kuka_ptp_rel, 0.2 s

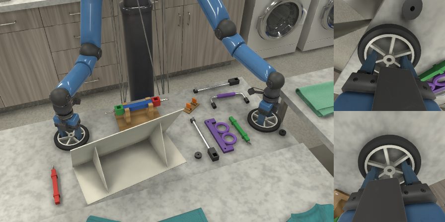R joints 27 16 79 0 -96 -1, 488 -424 16, 0 0 -100, -44 -90 0, 61. L joints 23 42 36 0 -79 11, 611 437 15, 0 0 -100, 55 -83 0, 61. Torso joints 697. Base. Camera 1527 -279 1062, -71 19 -68, 26 96 0

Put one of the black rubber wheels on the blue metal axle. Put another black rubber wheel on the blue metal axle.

R: PTP_REL {A1 0.03, A2 -0.06, A3 0.99, A4 0.02, A5 -0.90, A6 -0.02}
R: GRIP(45.0)
L: PTP_REL {A1 0.00, A2 -1.44, A3 4.21, A4 0.01, A5 -2.74, A6 -0.01}
L: GRIP(45.0)
